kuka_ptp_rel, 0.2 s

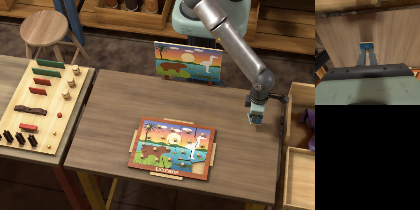R joints -3 55 44 92 -46 53 -27, 523 300 64, 0 0 -100, 100 2 0, 11. Torso joints 587. Base. Camera 1502 222 1480, -55 -17 -81, -22 97 -5

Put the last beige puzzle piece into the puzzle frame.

PTP_REL {A1 0.93, A2 -0.21, A3 -1.26, A4 -1.66, A5 1.68, A6 0.36, A7 3.08}
GRIP(8.1)
